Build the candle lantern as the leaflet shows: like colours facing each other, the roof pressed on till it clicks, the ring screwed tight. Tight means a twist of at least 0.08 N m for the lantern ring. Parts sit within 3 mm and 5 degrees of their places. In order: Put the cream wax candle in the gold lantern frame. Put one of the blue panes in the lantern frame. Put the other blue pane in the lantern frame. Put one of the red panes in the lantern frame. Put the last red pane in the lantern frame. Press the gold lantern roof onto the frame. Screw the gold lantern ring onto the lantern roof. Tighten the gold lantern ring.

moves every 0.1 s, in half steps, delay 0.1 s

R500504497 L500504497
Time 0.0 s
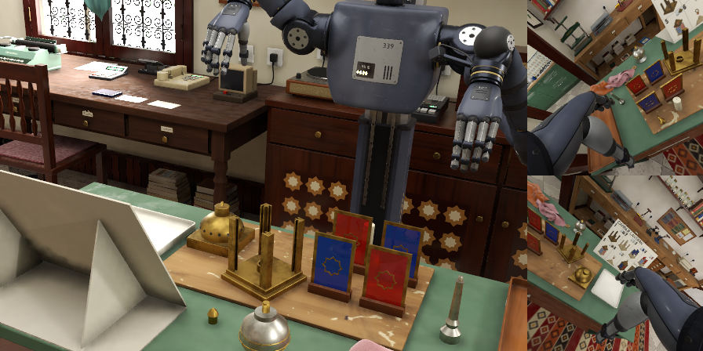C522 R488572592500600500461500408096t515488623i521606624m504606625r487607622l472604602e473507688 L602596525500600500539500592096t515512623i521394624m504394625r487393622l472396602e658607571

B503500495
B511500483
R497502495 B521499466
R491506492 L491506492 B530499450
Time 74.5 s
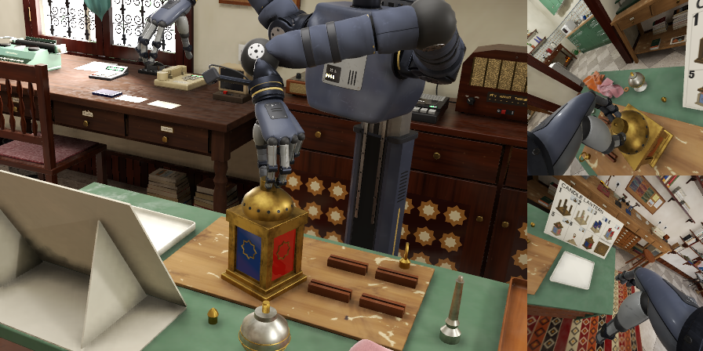C522 R449572608500600500432500427096t515488623i521606624m504606625r487607622l472604602e468507703 L510604506499600500460500591029t515475624i524432626m506431626r490458556l478459551e577538529

L498458496t500507500i500492500m500492500r500500503l500501504
L505460497t500501500i500498500m500499500r500501504l500501503
L531486504500492500500r500500505l501502506
L557518514500484500500r500500504l500500503
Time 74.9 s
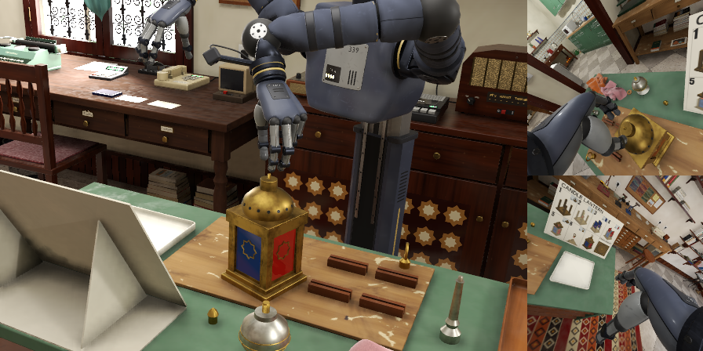C522 R449572608500600500432500427096t515488623i521606624m504606625r487607622l472604602e468507703 L513595507499600500458500591037t516479624i524427626m506428626r490458560l478460554e581534529

L576542517501478499500r500500504l500500503e556498485
L580554518501476499500l500500502e556502485
L579558519501476499500e556510485
L579560519501476499500r500501502e556516485
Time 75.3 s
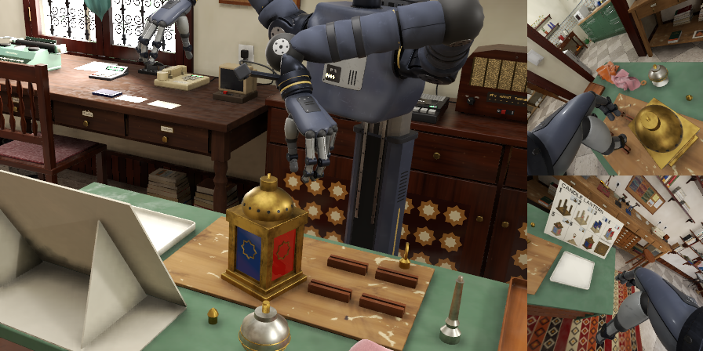C522 R450572608500600500432500427096t515488623i521606624m504606625r487607622l472604602e468507703 L529605511499600499443500582035t516478624i524428626m506429625r490458564l478460558e591536526

L582560519501474499500l501500501e559518485
L586558520501474499500e560520486
L586560520501476499500r500501501e560522489
L582560519501476499500l500501501e559524491
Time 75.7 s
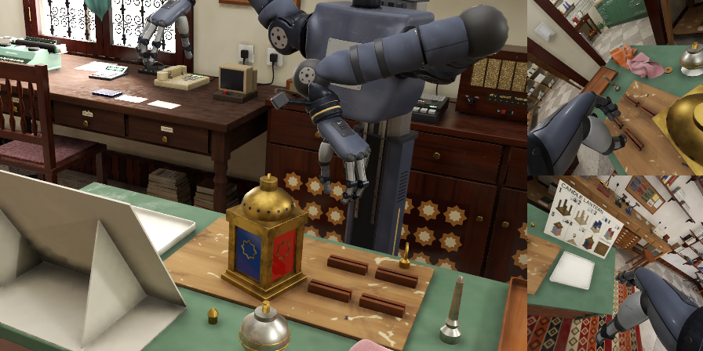C522 R449572608500600500432500427096t515488623i521606624m504606625r487607622l472604602e468507703 L545615516499600499430500572035t516478624i524428626m506429625r490459565l479460559e599540524

L583560518501474499500e559526494
L583558518501474499500
L583560518501476499500
L579562517501476499500
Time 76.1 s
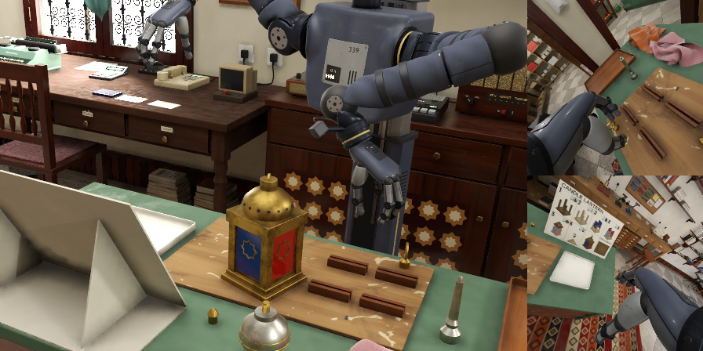C522 R449572608500600500432500427096t515488623i521606624m504606625r487607622l472604602e468507703 L566629521500600500417500556035t516478624i524428626m506429625r490460566l479461560e614548522

L573558514501478499500e565544502
L563548510500482500500e564544506
L547534507500486500500
L532524507501490499500
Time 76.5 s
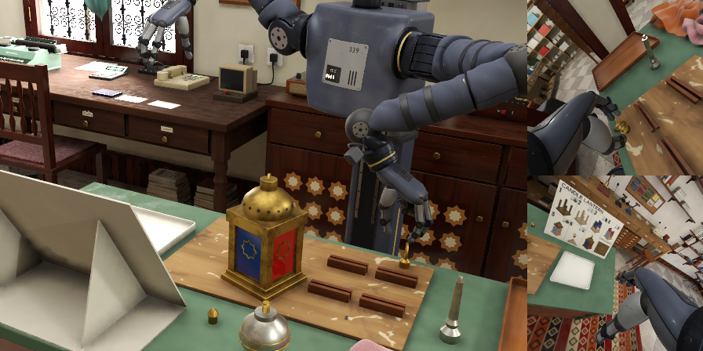C522 R450572608500600500432500427096t515488623i521606624m504606625r487607622l472604602e468507703 L579638523500600500411500545035t516478624i524428626m506429625r490460566l479461560e622555522

L514514502e526512504
L503506500e519510503
L499502499500500500500
hold
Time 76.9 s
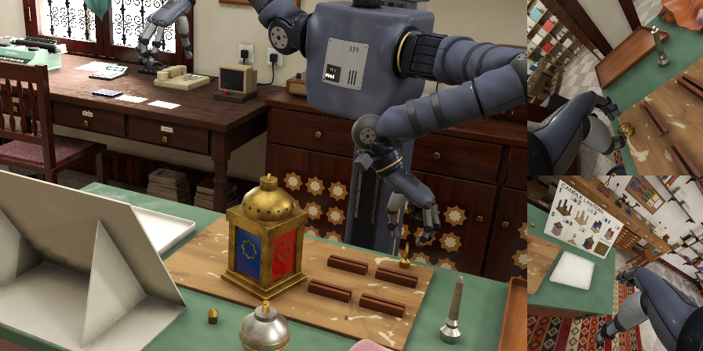C522 R449572608500600500432500427096t515488623i521606624m504606625r487607622l472604602e468507703 L582640524500600500409500542035t516478624i524428626m506429625r490460566l479461560e626558523

L497506497
L499516499e514518502
L500530500t499496500i500505500m500505500e519544503
Re508506515 L501554499t499495500i500506500e516562503
L500572497i500506500m500505500e510564504
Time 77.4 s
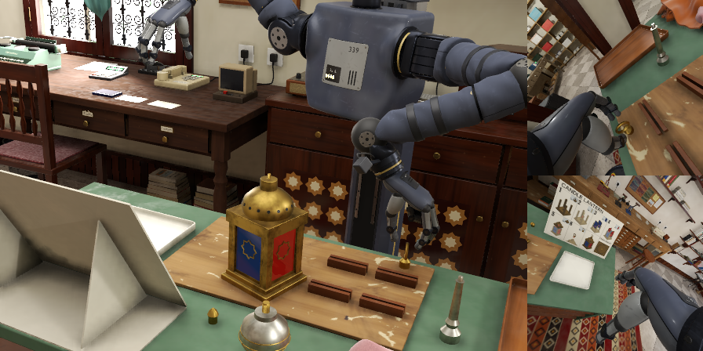C522 R449572608500600500432500427096t515488623i521606624m504606625r487607622l472604602e468507703 L582643525500600500409500542033t515477624i524429626m506430626r490460566l479461560e627562523

L499560499499500501500t500496500i500506500m500506500e509550505
L499536501t500496500i500506500m500505500e509528505
L500516500t500496500i500506500m500506500
Lt500496500i499506500m500506500
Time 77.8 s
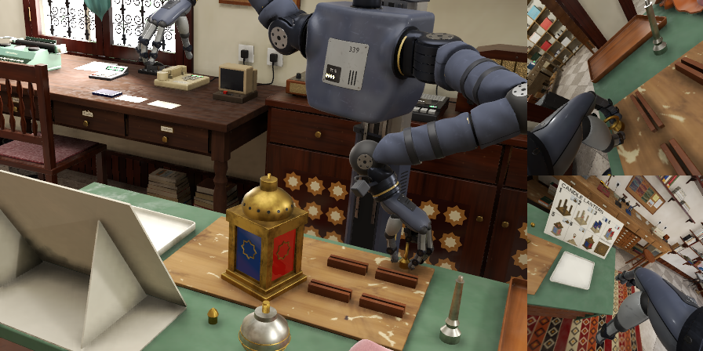C522 R450572607500600500432500427096t515488623i521606624m504606625r487607622l472604602e468507703 L582654525500600500409500542018t515471624i524438626m506438626r490460566l479461560e627574523

Lt500496500m500501500
Lt501496499i499502499m500501499
Lt501491497i499504498m500503497r500499498l500499498
Lt501488496i499505497m500505497r500500497l501500497
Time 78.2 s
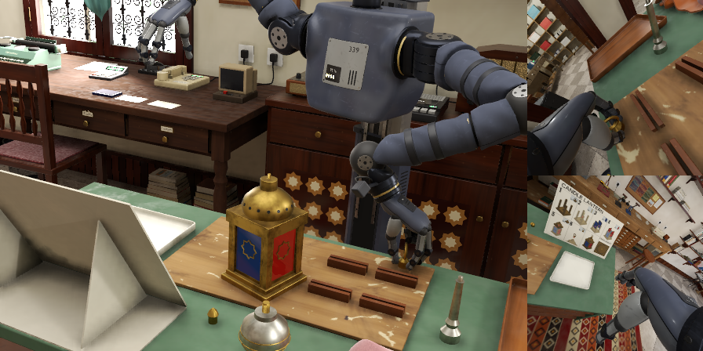C522 R449572608500600500432500427096t515488623i521606624m504606625r487607622l472604602e468507703 L582654525500600500409500542016t515471625i524440626m506439626r490460566l479461560e627573523

Li499506498l501499497
Li499507498m500506498r500500497l501499497
L499500499r500500497
L499480499500506500500l500500498
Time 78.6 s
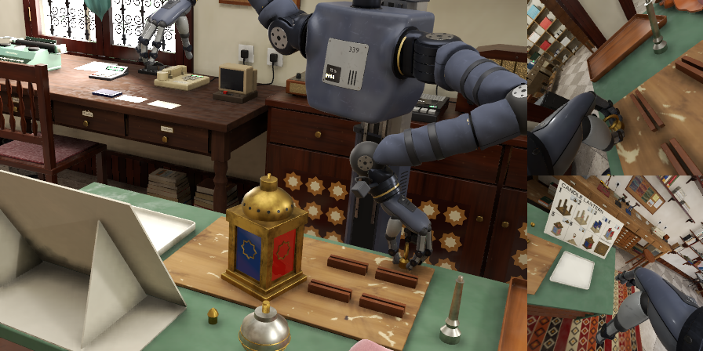C522 R449572608500600500432500427096t515488623i521606624m504606625r487607622l472604602e468507703 L582654525500600500409500542014t515469624i524440625m506440625r491460563l479460556e627573523

L496458496500514500500r500500497l500500498
L483434493500524500500
L465420491500532500500i499506498r499500497l500499498
L452420487501536499500
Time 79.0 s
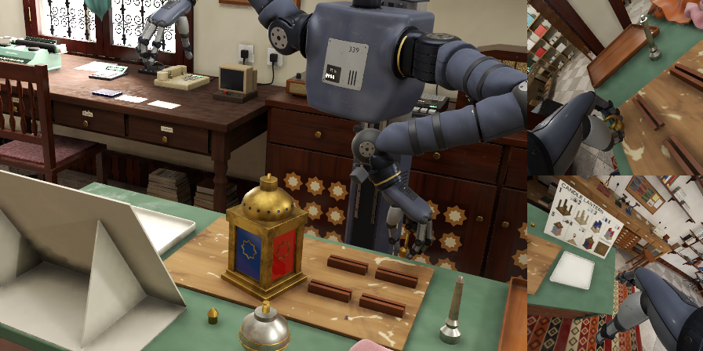C522 R450572607500600500432500427096t515488623i521606624m504606625r487607622l472604602e468507703 L580646524499600500414500551013t515469624i524441625m506440625r491460559l479460554e630570524

Re506500514 L442428484500536497500e483464495
L432438480499536499500r500499499l500499498
L424444478500538500500
L421446478500538500500
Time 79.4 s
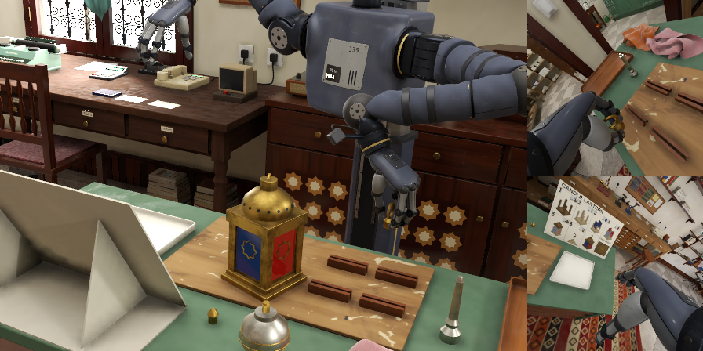C522 R449572608500600500432500427096t515488623i521606624m504606625r487607622l472604602e468507703 L569629521500600499430500572013t515469624i524441625m506440625r490460558l478459552e625564522

L418446478500536500500r500499499e461448495
L416448477500536500500e459444498
L416448477500536500500e462458501
L418450478500536500500r500498499e470472500
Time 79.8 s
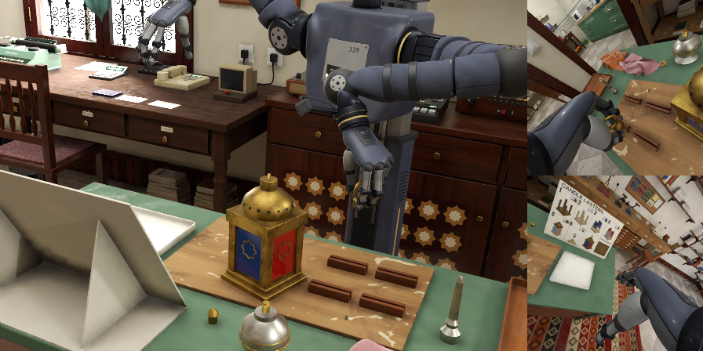C522 R449571608500600500432500427096t515488623i521606624m504606625r487607622l472604602e468507703 L552617517500600500453500588013t515469624i524441625m506440625r490459556l478458551e615555521

L421450478499536501500e470472503
L421452478500536503500e472470505
L418452478501536501500
L418452478500536500500
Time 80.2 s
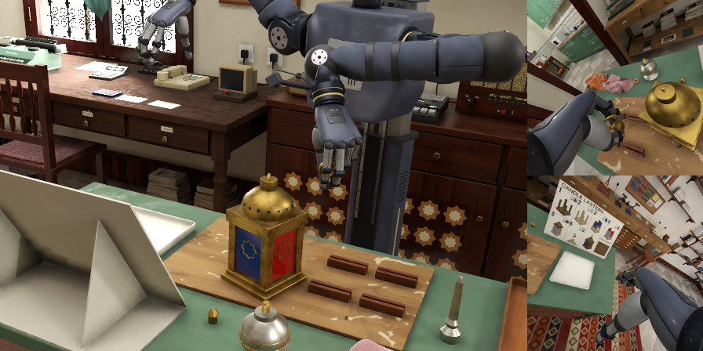C522 R449572607500600500432500427096t515488623i521606624m504606625r487607622l472604602e468507703 L535606512500600500478500598013t515469624i524441625m506440625r490457556l478458550e606549521

L418456478499536501500
L422466479499534501500
L429476480499530501500
L448496483500522500500
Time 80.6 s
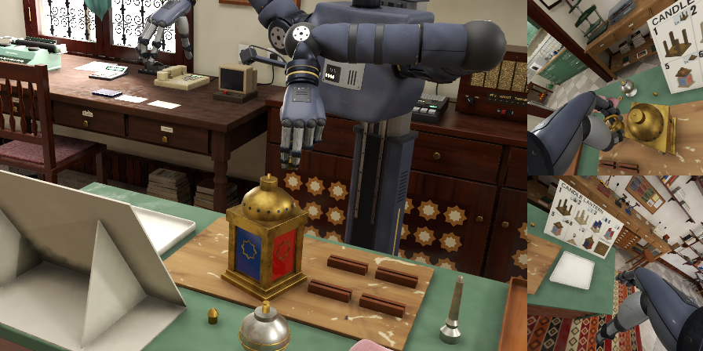C522 R449572608500600500432500427096t515488623i521606624m504606625r487607622l472604602e468507703 L518596508500600500504500600013t515469624i524441625m506440625r490457556l478458550e598545522

L470512489501514501500
L487514494500508503500
L496506496
hold
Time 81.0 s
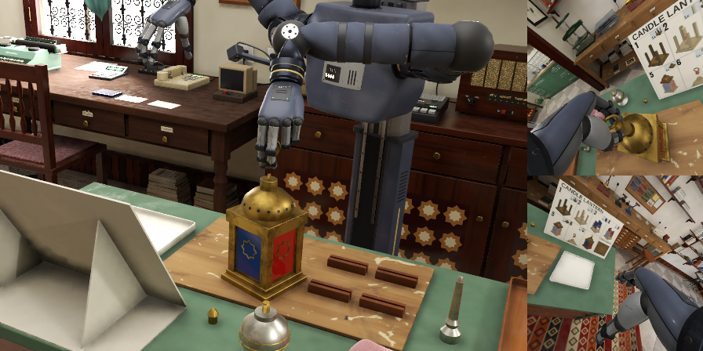C522 R449572608500600500432500427096t515488623i521606624m504606625r487607622l472604602e468507703 L510596506500600500516500599013t515469624i524441625m506440625r490457556l478458550e594546522

hold
L499504499
L499508499
L500514497
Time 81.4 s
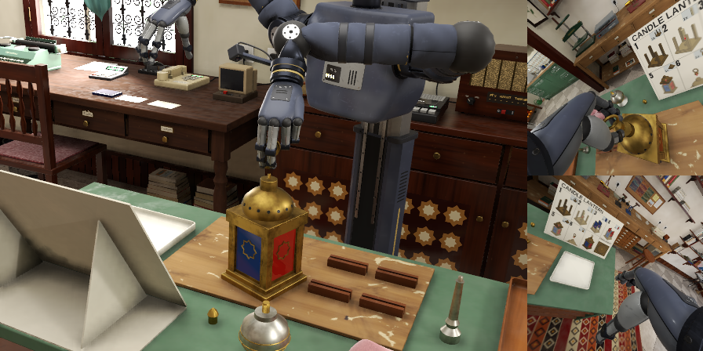C522 R449572608500600500432500427096t515488623i521606624m504606625r487607622l472604602e468507703 L510596506500600500516501599013t515469624i524441625m506440625r490457556l478458550e594546522

L500516497
L500514497
L500514497
L498514496
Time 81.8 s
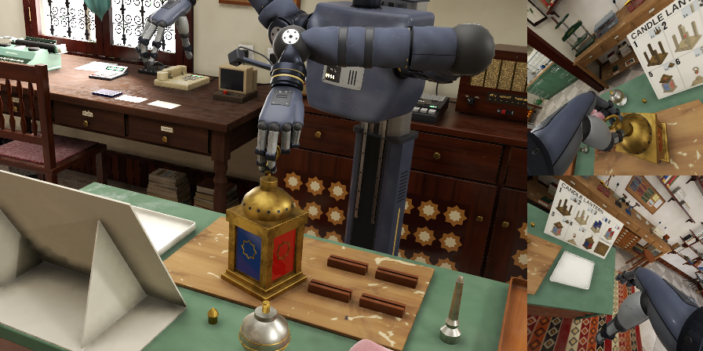C522 R449572608500600500432500427096t515488623i521606624m504606625r487607622l472604602e468507703 L510598506500600499516501599013t515469624i524441625m506440625r490457556l478458550e594547522

L497514497
L499516499
L499514499
hold
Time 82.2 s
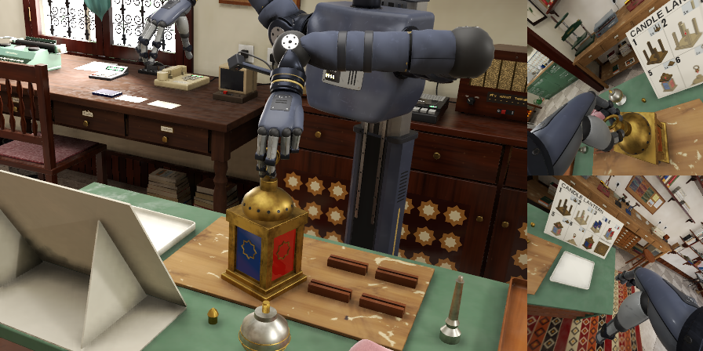C522 R449572608500600500432500427096t515488623i521606624m504606625r487607622l472604602e468507703 L510600506500600499516501599013t515469624i524441625m506440625r490457556l478458550e594549522

L499502499
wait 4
Lt500494499i499503499m500503499
Lt500499500i500501500m500501500
L497500497t500501500i500499500m500499500
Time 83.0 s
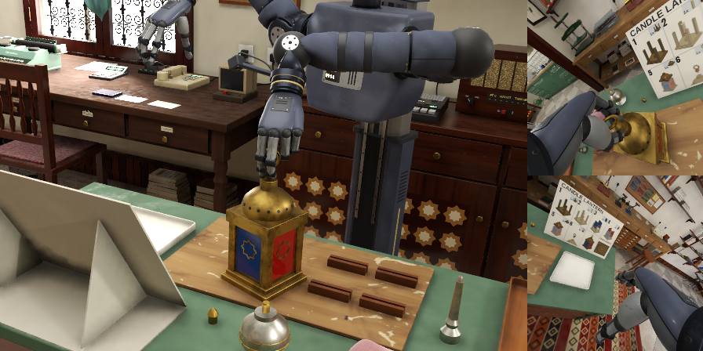C522 R449572608500600500432500427096t515488623i521606624m504606625r487607622l472604602e468507703 L510600506500600499516501599014t515469624i524441625m506440625r490457556l478458550e594549522

L497498497t500503500i500497500m500497500
L499484499t500504500i500496500m500496500
L499470499t500507500i500490500m500491500r500501502l500501501
L499468492t500513500i500485500m500485500r500502504l500501503
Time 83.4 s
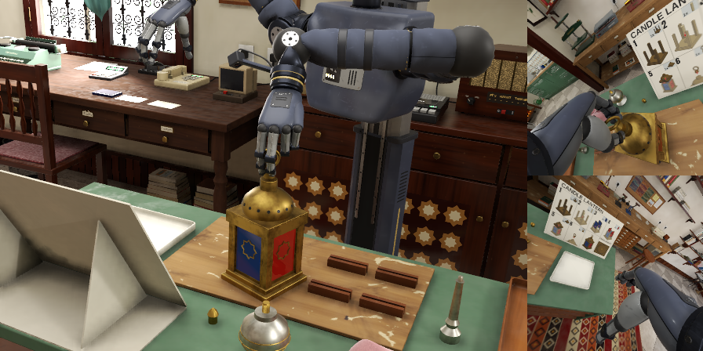C522 R449572607500600500432500427096t515488623i521606624m504606625r487607622l472604602e468507703 L510598506499600499516501599021t515473624i525437626m506436626r490457556l478458550e594548522

L499478483t500510500i499487500m500488500r500503505l501502506
L499488477r500501506l500501504
L496494478
L496500486r500500504l500500502
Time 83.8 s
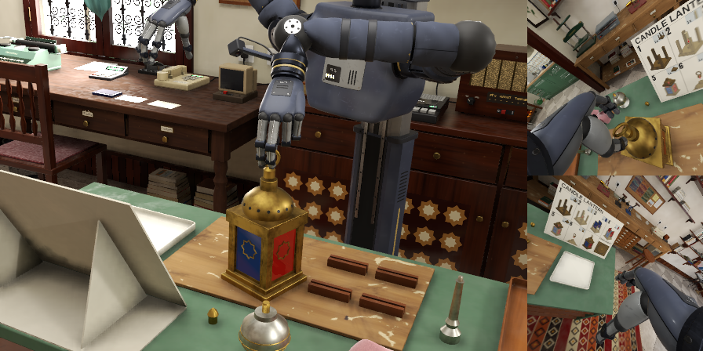C522 R449572608500600500432500427096t515488623i521606624m504606625r487607622l472604602e468507703 L510593503500600500516500599046t515483624i524423626m506423626r490459562l478460556e594546522

hold
hold
Lr500500502l500500502
L501504496
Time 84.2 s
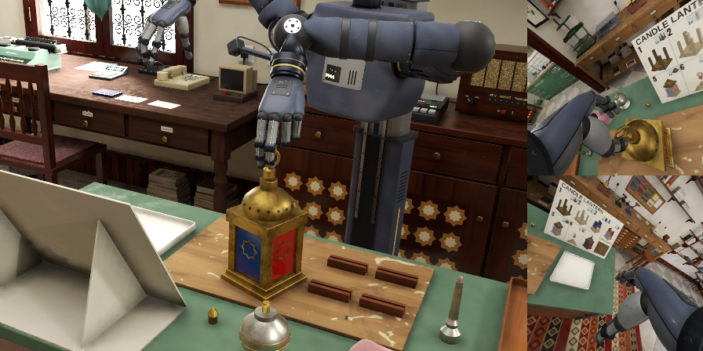C522 R449572608500600500432500427096t515488623i521606624m504606625r487607622l472604602e468507703 L510592502500600500516501599046t515484624i524423626m506423626r490460565l478460557e594546522

L509504492503496500500
L518504486503490500500l501501501
L520502472501488499500
L513502458500488500500
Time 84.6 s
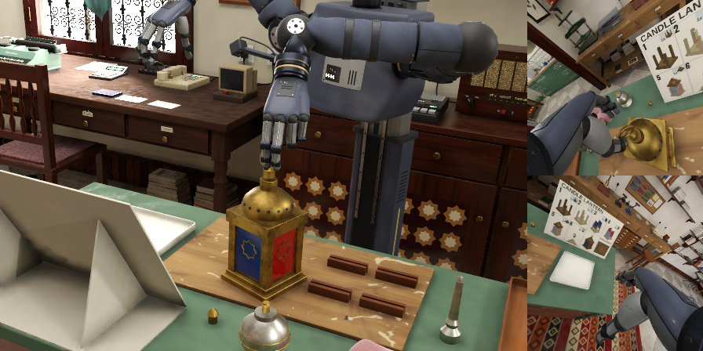C522 R449572608500600500432500427096t515488623i521606624m504606625r487607622l472604602e468507703 L512592501499600501512499599047t515485624i524423626m506423626r490460566l479461559e595546522

L492504455500490500500e493494502
L471506463500490500500t500497500e471490506
L457506488500490500500
L454504513500488500500t501497500
